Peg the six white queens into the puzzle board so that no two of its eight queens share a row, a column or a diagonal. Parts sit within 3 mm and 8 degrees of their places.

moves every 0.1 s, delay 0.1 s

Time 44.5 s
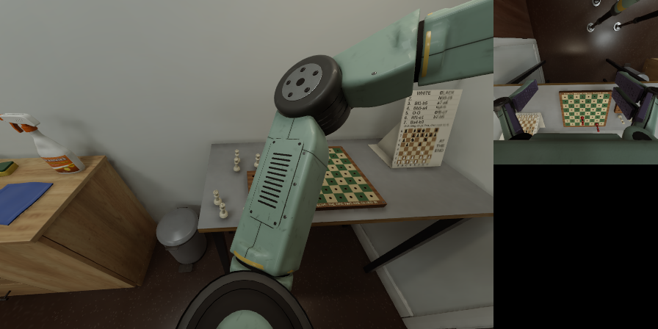C542 R593543276500600500400500495120e525525318

hold
B501497500
B502489500
B503479500
B505472500
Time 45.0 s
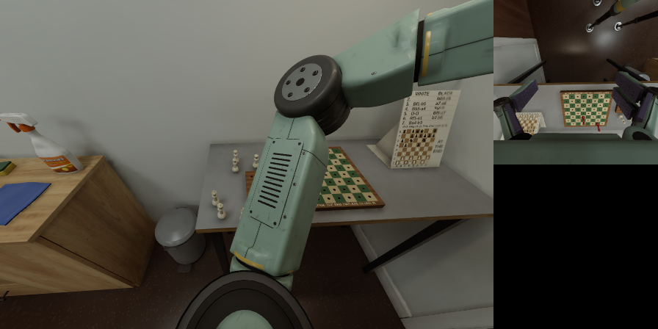C542 R593543276500600500400500495120e525525318

B506469500
B505471500
B504478500
B502488500
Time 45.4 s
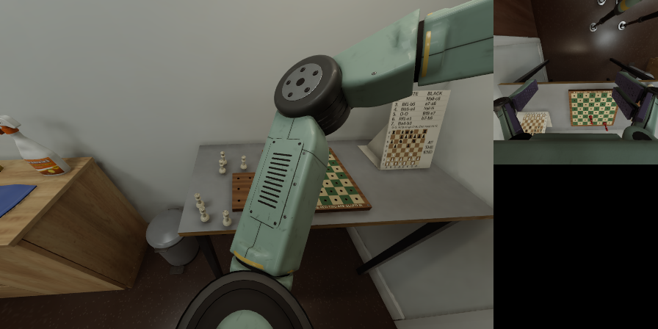C542 R593543276500600500400500495120e525525318

hold
hold
hold
hold
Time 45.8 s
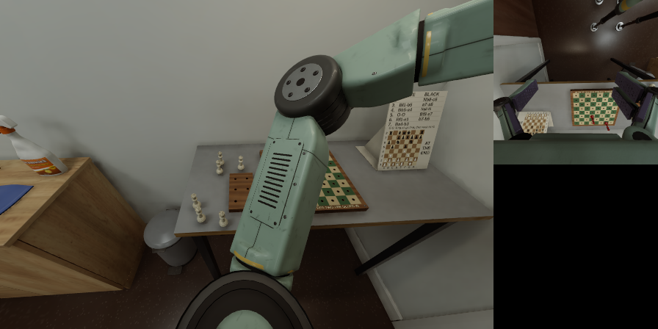C542 R593543276500600500400500495120e525525318

hold
hold
R494502505500500500460
R488505512500500500460
R479509522500500500460
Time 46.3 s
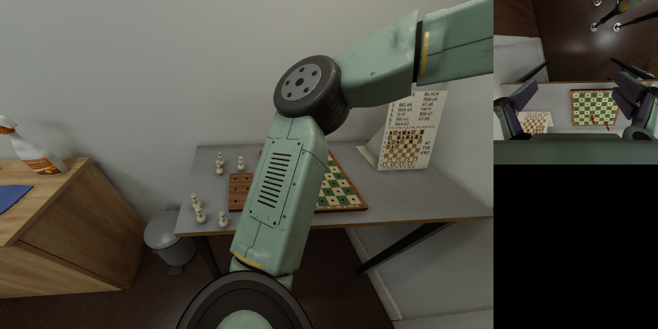C542 R592543276500600500400500495120e524526318

R471513529500500500460e464512518
R466515534500500500460e456512517
R464515536500500501460e454514515
R464515537500500501460e453515512
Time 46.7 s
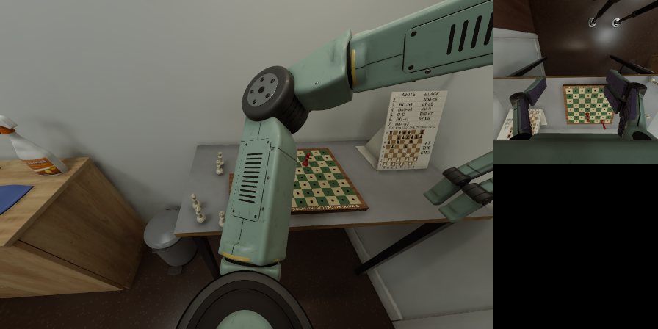C542 R580549288501600500400501495094e509531325

R464515536500500501460e452515508
R464515536500500501461e452514504
R463515537e451515501
R464515537e453513497
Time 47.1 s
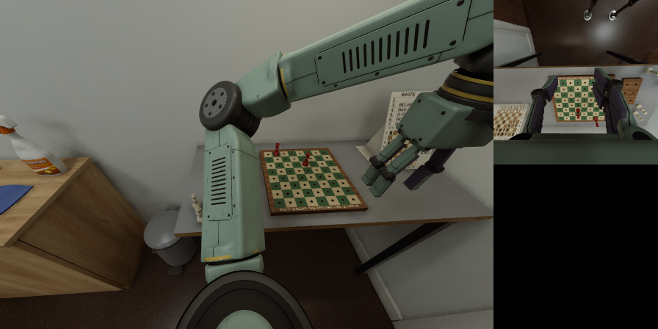C542 R562556306501600500400501496052e483539329

R464516537e451509491
R464516537e449499482
R463515537e449492474
R464514536e457496476
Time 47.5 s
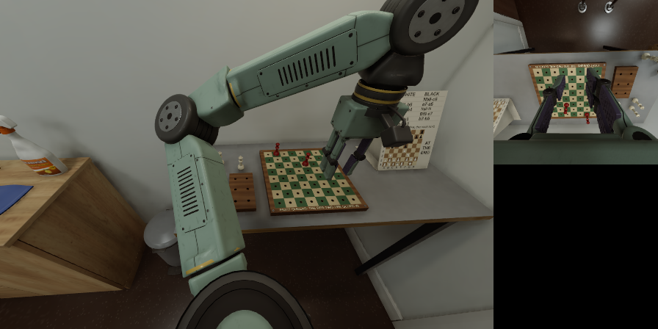C542 R545563322500600500400500496036e461540321

R463515537e463502479
R464516537e468505482
R464516537e473509485
R464515536e476504483
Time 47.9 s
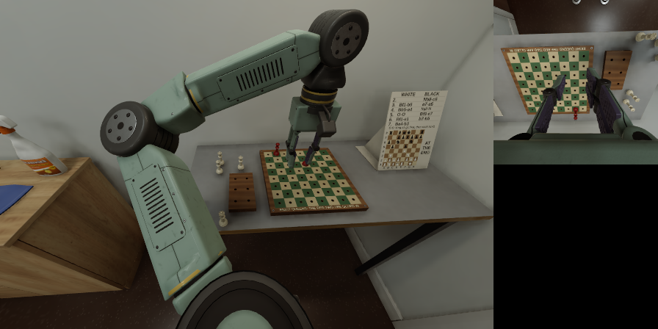C542 R529570337500600500400500496036e447543313

R464516537e479505485
R463516537e483511491
R464517537e486508491
R465517536e488501489
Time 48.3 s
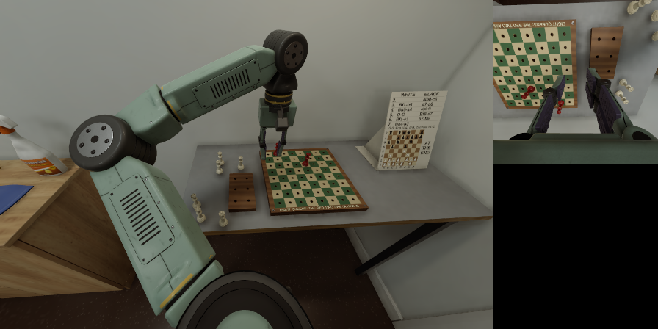C542 R513577353500600499400500496036e439546308

R465518536e490505493
R467520534e493510498
R470521531e495513501
R477520524
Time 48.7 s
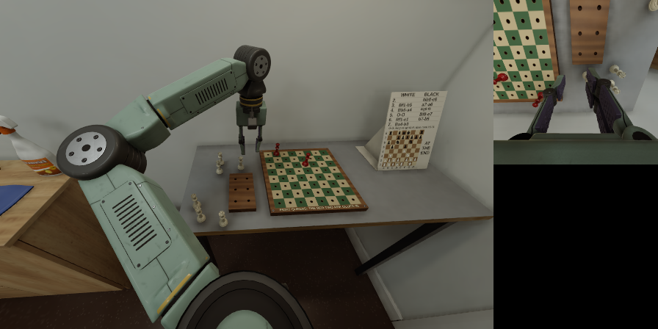C542 R498586368500600499400500496036e436550306

R486517515
R493513508
R498509504
R500505501
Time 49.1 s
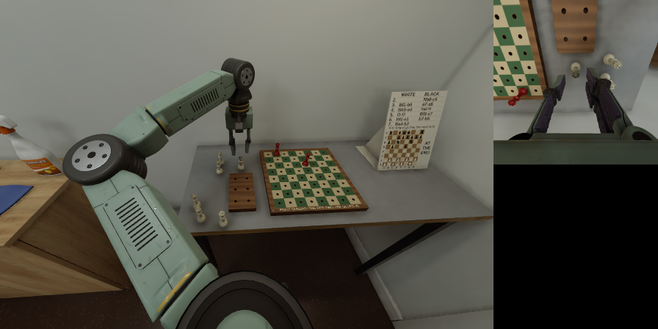C542 R492592373500600500400500496036e435553307

R501503500
hold
hold
hold
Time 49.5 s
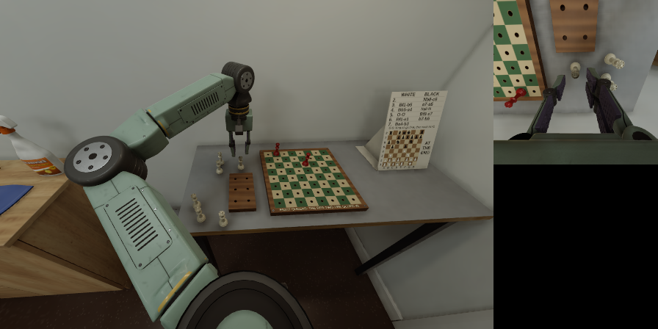C542 R492593374500600500400500495036e435554307

R500507500
R500515500
R500522500
R501525500
